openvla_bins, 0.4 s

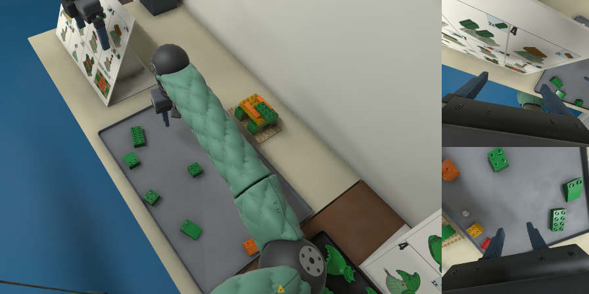R -127 -80 904, -5 53 85, -92 31 -25, 46. L -354 -312 882, -5 53 84, 70 62 -35, 110. Camera 1594, 5 -53 -84

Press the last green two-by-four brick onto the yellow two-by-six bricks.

57 144 127 127 137 140 107 128 128 128 128 128 128 255
